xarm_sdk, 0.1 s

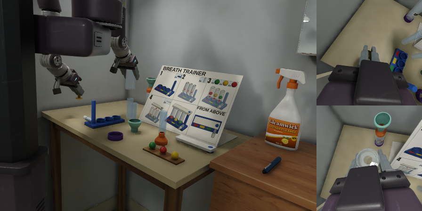R 590 -227 204, 66 -22 -72, -32 -95 0, 51. L 509 6 120, 69 -28 -67, -38 -93 0, 11. Base. Camera -621 -366 344, 97 0 -23, 1 -100 7
right.set_servo_cartesian([589.7, -227.2, 203.9, 179.9, -43.9, -18.7])
right.set_gripper_position(459)
left.set_servo_cartesian([508.6, 5.8, 120.5, 179.9, -48.0, -22.1])
left.set_gripper_position(96)
base.move(0.0, 0.0, 0.0)

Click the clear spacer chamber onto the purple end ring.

right.set_servo_cartesian([589.6, -227.2, 204.0, 179.9, -43.9, -18.7])
right.set_gripper_position(369)
left.set_gripper_position(0)
base.move(-0.4, 0.1, 0.0)
